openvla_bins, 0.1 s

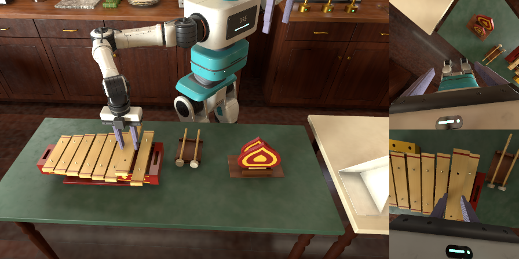R -241 58 984, 0 73 68, 100 3 -4, 41. L 311 -400 1013, 0 74 68, -70 48 -53, 128. Base. Camera 871, 0 -74 -68

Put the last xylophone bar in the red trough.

128 128 128 128 128 128 63 128 128 128 128 128 128 255 128 128 128
